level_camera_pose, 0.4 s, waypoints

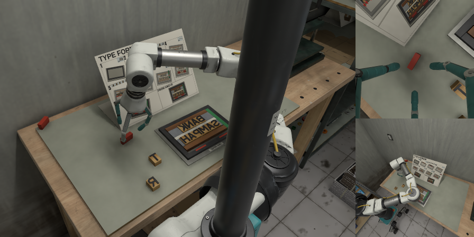R -138 755 765, -19 97 17, 73 26 -63, 72, tips 0 -42 199, 37 21 199, -37 21 199. Base. Camera 854, 4 67 74, 100 -5 0
R466689441481597517573526437072t500500500i500500500m500500500 B500500500

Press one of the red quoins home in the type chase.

R466689442481597517573526437072 B500499500
